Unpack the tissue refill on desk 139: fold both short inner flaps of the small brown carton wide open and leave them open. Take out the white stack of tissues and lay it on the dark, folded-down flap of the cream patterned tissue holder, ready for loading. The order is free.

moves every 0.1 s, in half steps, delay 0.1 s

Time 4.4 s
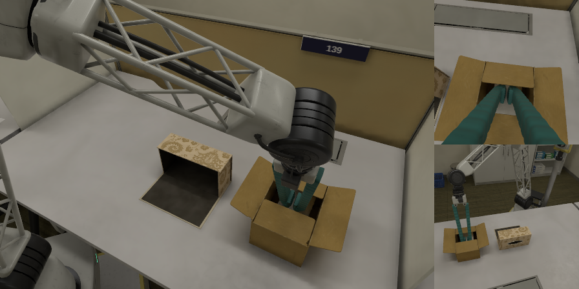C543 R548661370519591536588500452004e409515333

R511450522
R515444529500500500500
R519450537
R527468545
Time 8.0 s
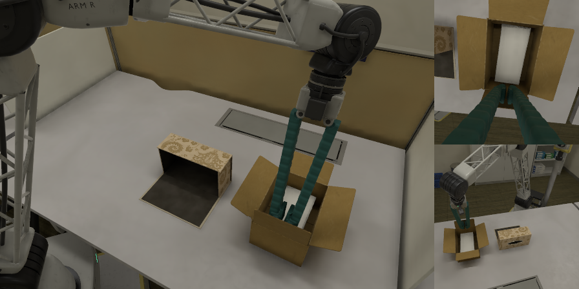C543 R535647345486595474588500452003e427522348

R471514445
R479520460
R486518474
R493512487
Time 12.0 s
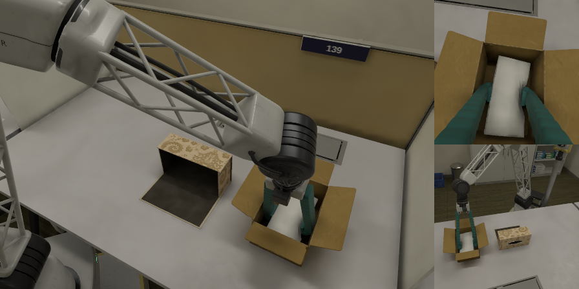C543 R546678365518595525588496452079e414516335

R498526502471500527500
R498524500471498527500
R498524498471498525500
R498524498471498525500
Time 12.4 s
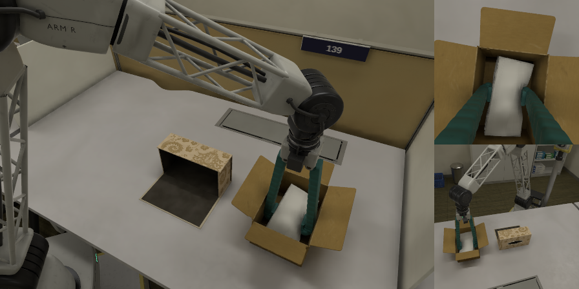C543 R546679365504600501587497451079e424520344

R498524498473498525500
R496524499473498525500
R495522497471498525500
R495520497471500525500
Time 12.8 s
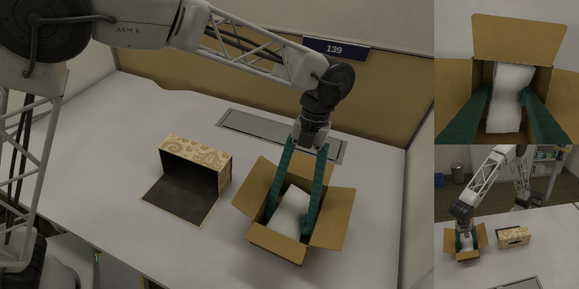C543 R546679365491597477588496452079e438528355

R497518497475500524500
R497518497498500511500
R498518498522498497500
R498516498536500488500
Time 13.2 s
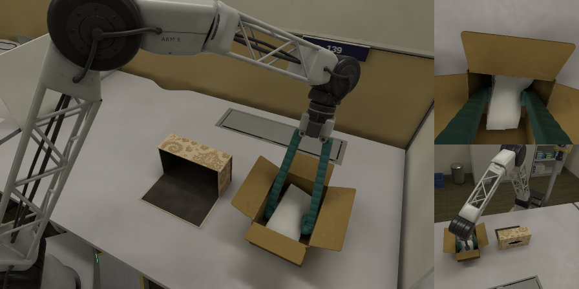C543 R546679365484593466588498452079e450536365

R498514500538500485500
R500512500535500484500
R500510500535500484500
R500508502535500484500
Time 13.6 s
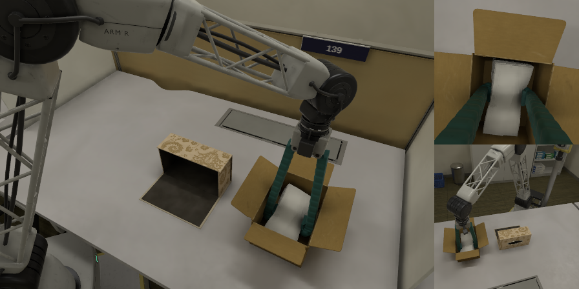C543 R546680365496600491588499453079e436526352

R500506502533500484500
R500504502533500484500
R500506502533500484500
R500506500535500482500
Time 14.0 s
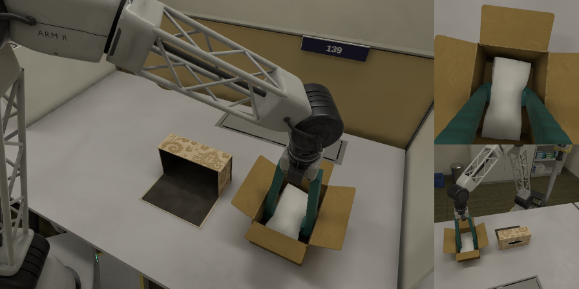C543 R546680366509598516588500453079e424520341

R500506500531502485500
R500504498522502489500
R502500500513502493500
hold
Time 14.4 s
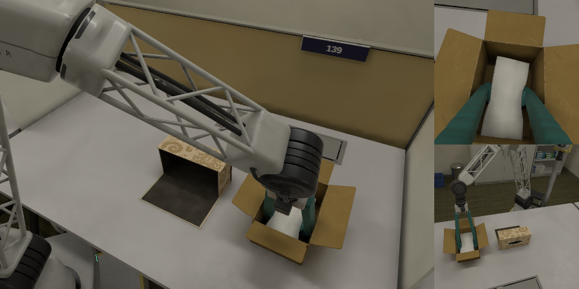C543 R546680366520591535588500452079e416517332

hold
hold
R498502500500500500490
R498502500500500500490
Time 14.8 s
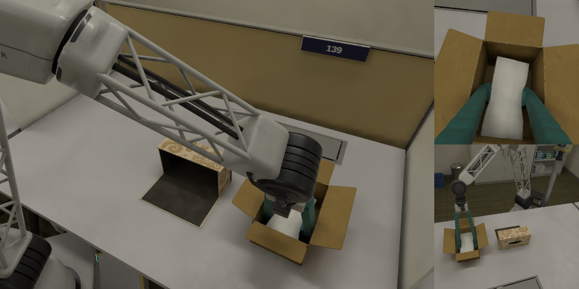C543 R547680366520591535588500452079e415517332

R500502500500500500490
hold
R500502500502500500490
R500502500502500500490
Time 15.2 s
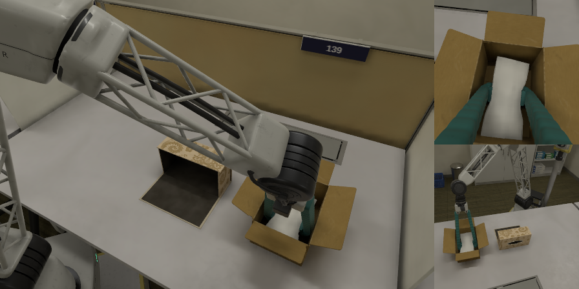C543 R547680366519592535588500452074e416517332

hold
hold
hold
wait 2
R498502500502500500490
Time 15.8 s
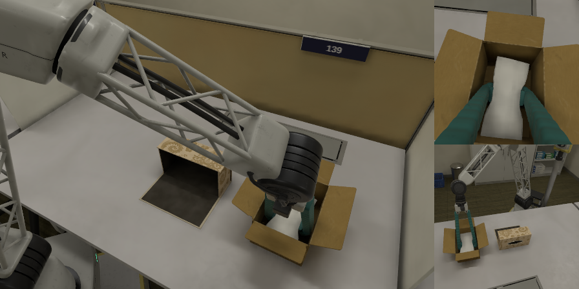C543 R547680366520592535588500452070e416517332

hold
hold
R500492502
R504472507
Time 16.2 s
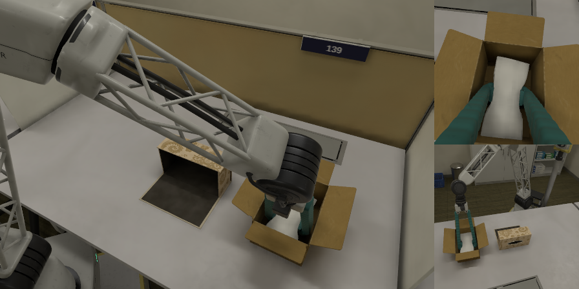C543 R547679366520591535588500452066e415517332

R504444509500498500505
R504420507
R501404504
R500400500
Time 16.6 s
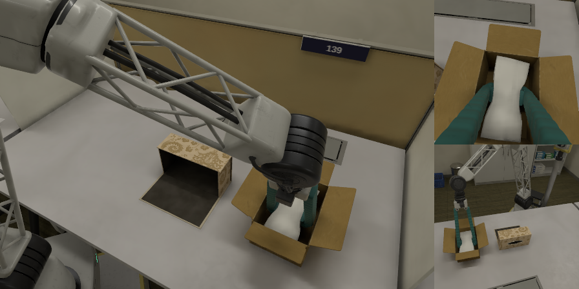C543 R547669367520592535588499452066e411515333

R500400500
R500400500
R500404500
R500410500
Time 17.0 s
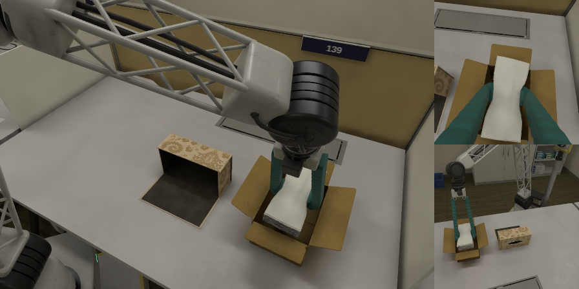C543 R547648367520592535588499452067e404513333

R500424500
R502444500
R502468502
hold
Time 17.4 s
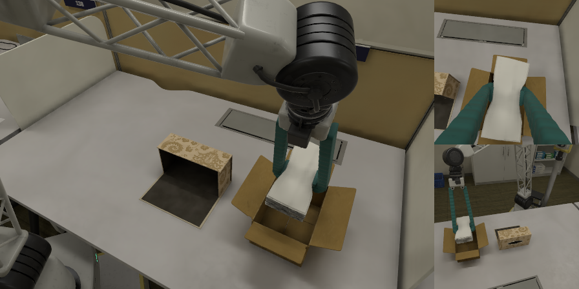C543 R547632367520592535588499452067e400512333

R500498500
hold
hold
R479500505500512500500
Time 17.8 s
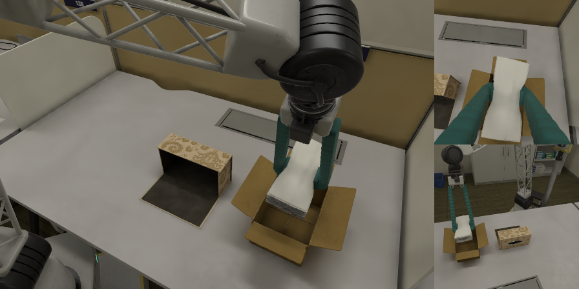C543 R547631367519591536588500453067e400512333

R455500510500526500500
R427496514498538500500
R414498517498546500500
R406498519498550502500
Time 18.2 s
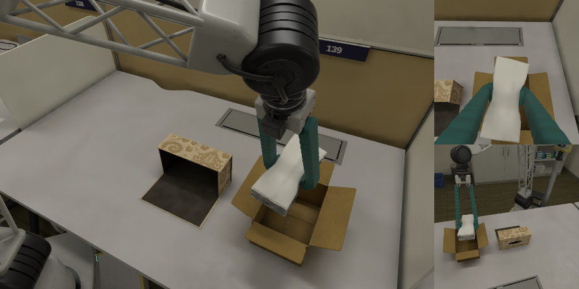C543 R539631369525591532579500439067e386510334

R406498519498550502500
R412498518499546504500
R416498517501544504500
R420500516501542504500
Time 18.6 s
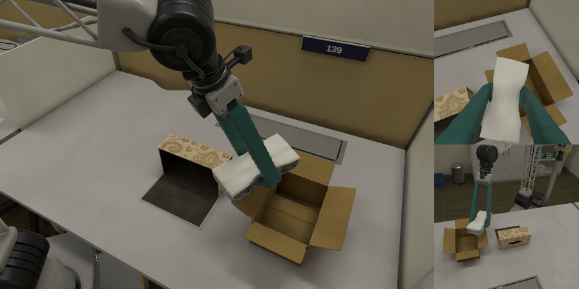C543 R520631373535591520552499415067e358507334

R422502516503542503500
R423502515503540505500
R422502516503540505500
R423502515501538504500
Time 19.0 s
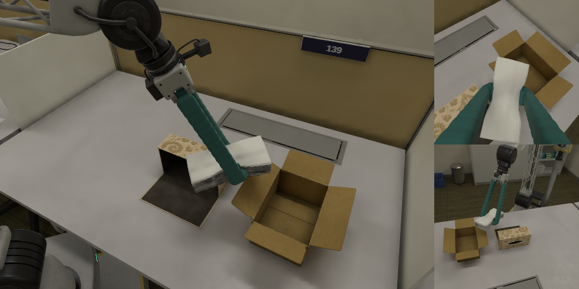C543 R503631376540591509523499403067e341508329

R423504515501538504500
R425504515503538505500
R425506515505538505500
R427510514503538505500
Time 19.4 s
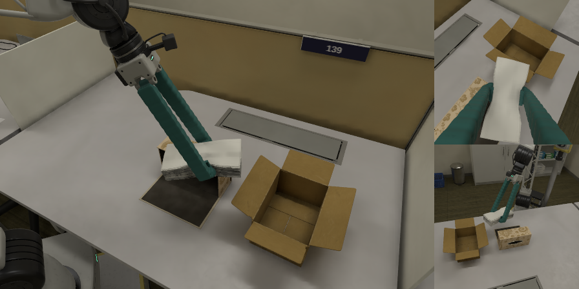C543 R487631380541591497495499400067e335509321

R425514515503538505500
R427522514503538505500
R436542514503532505500
R450566515501526506500
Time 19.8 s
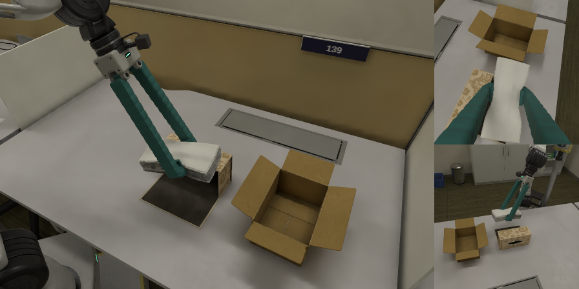C543 R472634383540591487468500405067e336510315

R471584515501516506500
R488588511503508505500
R499588506
R503586505
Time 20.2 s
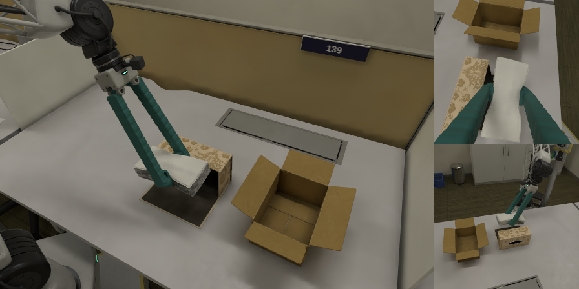C543 R465650385536591482456499410067e343509319

R504584507
R502582508
R501570506
R501556504
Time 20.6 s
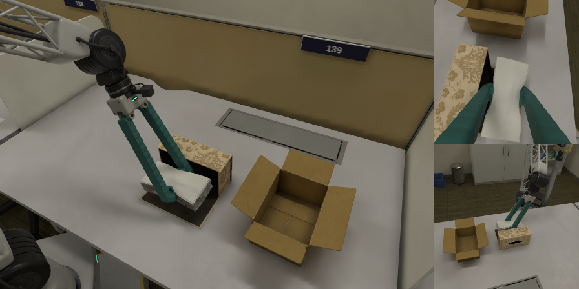C543 R466668387535592482455500411067e350508326

R501540504
R501532504
R500520502
hold
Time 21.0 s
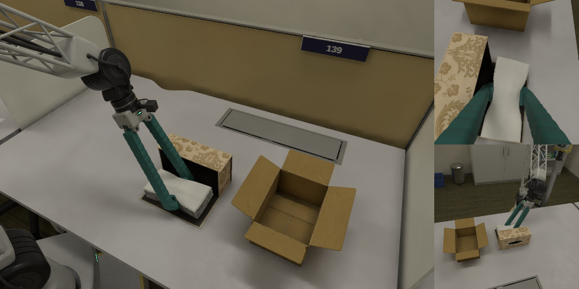C543 R467678388535592483456500410067e355507331

hold
hold
R500498500502500498532
R500500500503500497500
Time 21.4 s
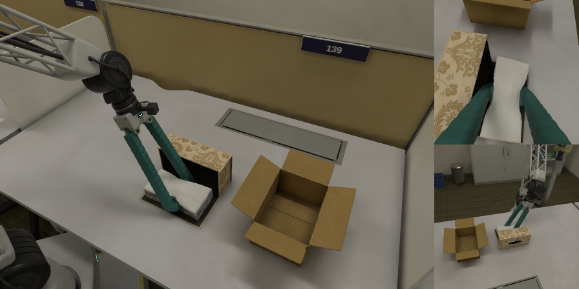C543 R467679388535592483456500410067e355507331

R500498500505500497500
R500498502507500496500
R500498500509500494500
R500498500507500494500
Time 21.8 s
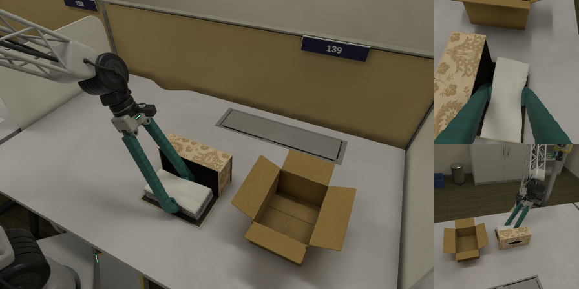C543 R467679388537592486456504411080e353507329

R500498500505500497500
R500496502505500497500
R496482499
R492464500
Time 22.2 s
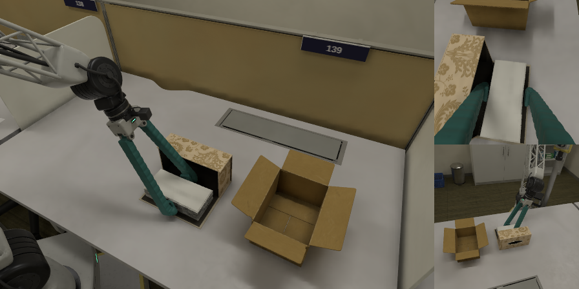C543 R467678388539591491456510411099e349508325

R490452500
R485448499
R479442490
R476436483
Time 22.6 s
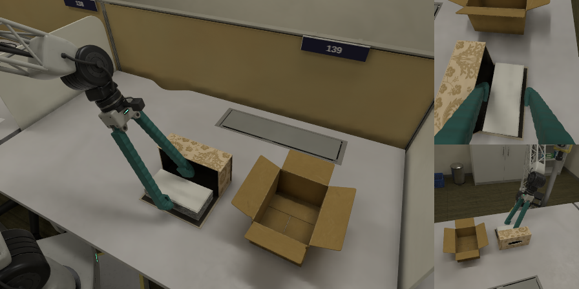C543 R464669388540591491456511411099e343509319

R473428479
R471424482
R475422487
R480426492
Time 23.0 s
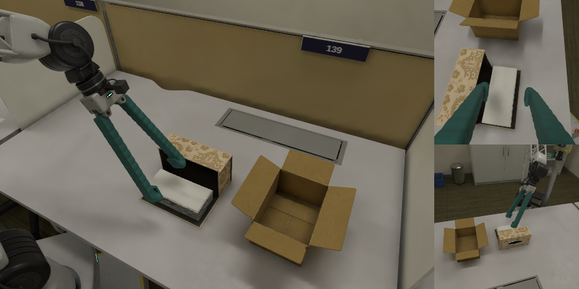C543 R459654384540591492456511411099e332511308

R485442497
R492462500
R496482501
hold
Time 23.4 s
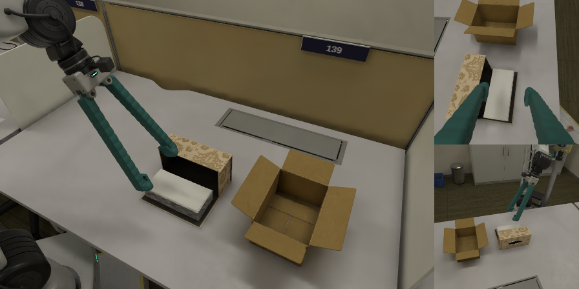C543 R455642383540591492456511411099e328513302

hold
hold
hold
hold
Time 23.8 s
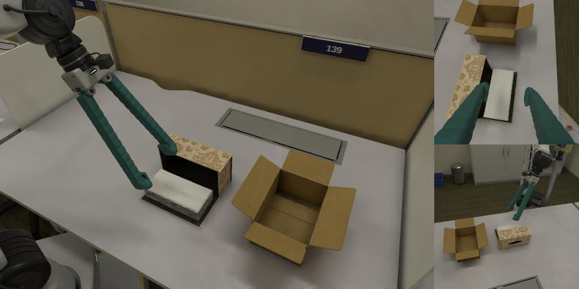C543 R455641383540591491456510411099e328513302

hold
hold
hold
hold
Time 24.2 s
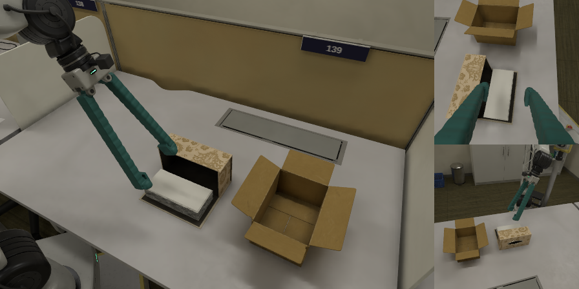C543 R455641383540591491456510411099e328513302

hold
hold
hold
hold
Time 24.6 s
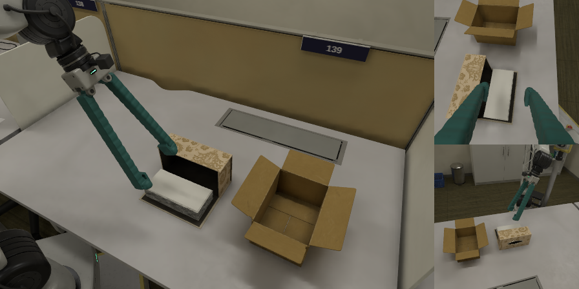C543 R455641383540591491456510411099e328513302

done
